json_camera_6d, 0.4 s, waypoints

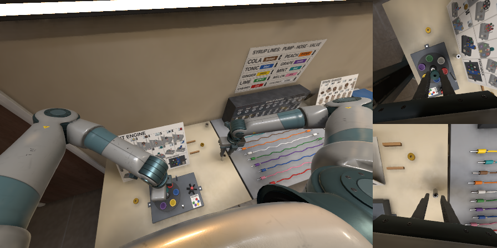R 244 188 777, 0 65 76, 99 -8 7, 38. L -101 309 580, 0 64 77, -8 -76 64, 29. Base. Camera 810, 0 -65 -76
{"right": {"position": [0.244, 0.188, 0.777], "rotation": [-0.102, -0.760, 0.642, 0.995, -0.077, 0.067], "gripper": 0.038}, "left": {"position": [-0.101, 0.309, 0.580], "rotation": [-0.997, 0.056, -0.052, -0.077, -0.763, 0.642], "gripper": 0.029}, "base": [0.000, 0.000, 0.000]}

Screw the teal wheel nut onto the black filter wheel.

{"right": {"position": [0.244, 0.188, 0.777], "rotation": [-0.102, -0.759, 0.643, 0.995, -0.078, 0.066], "gripper": 0.038}, "left": {"position": [-0.099, 0.326, 0.589], "rotation": [-0.994, 0.083, -0.067, -0.107, -0.760, 0.642], "gripper": 0.020}, "base": [0.000, 0.000, 0.000]}
